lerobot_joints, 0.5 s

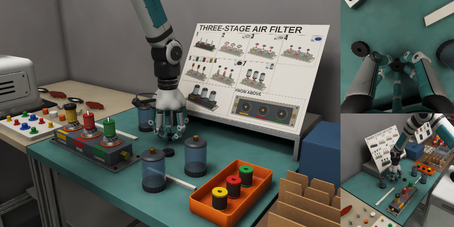R joints 7 50 104 0 26 -16, 565 -65 21, 0 0 -100, 99 15 0, 30, tips 0 -23 146, 22 -7 145, 14 19 145, -13 18 146, -21 -7 146. Torso joints 805. Base. Camera -79 -615 391, 72 61 -33, 64 -77 -3
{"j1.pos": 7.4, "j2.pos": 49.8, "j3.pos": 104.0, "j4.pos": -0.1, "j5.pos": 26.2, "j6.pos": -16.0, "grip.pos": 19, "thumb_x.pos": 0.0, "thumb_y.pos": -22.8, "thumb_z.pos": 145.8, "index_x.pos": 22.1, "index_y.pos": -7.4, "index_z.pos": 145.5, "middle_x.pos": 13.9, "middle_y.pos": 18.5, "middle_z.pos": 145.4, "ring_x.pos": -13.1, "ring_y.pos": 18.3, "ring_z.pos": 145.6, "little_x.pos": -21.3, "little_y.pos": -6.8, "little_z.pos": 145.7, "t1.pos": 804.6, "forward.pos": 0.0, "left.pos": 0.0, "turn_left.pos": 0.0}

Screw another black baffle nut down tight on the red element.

{"j1.pos": 3.5, "j2.pos": 37.4, "j3.pos": 116.6, "j4.pos": -0.3, "j5.pos": 25.9, "j6.pos": -59.4, "grip.pos": 9, "thumb_x.pos": 0.0, "thumb_y.pos": -12.7, "thumb_z.pos": 140.5, "index_x.pos": 6.9, "index_y.pos": -2.3, "index_z.pos": 137.3, "middle_x.pos": 4.7, "middle_y.pos": 6.6, "middle_z.pos": 138.3, "ring_x.pos": -4.1, "ring_y.pos": 5.3, "ring_z.pos": 137.6, "little_x.pos": -6.3, "little_y.pos": -1.8, "little_z.pos": 137.7, "t1.pos": 804.5, "forward.pos": 0.1, "left.pos": -0.1, "turn_left.pos": 0.0}
